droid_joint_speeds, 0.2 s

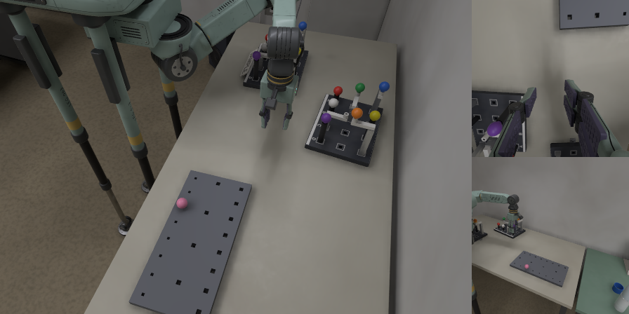R joints -48 111 70 123 61 94 14, 567 -119 171, 1 1 -100, -100 6 -1, 44. Torso joints 613. Base. Camera 667 -814 876, -19 60 -78, 96 28 -1

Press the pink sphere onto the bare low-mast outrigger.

[0.52, -0.04, -0.05, 0.25, -0.01, -0.06, -0.80, 0.63, 0.003, 0.000, 0.000, 0.00]
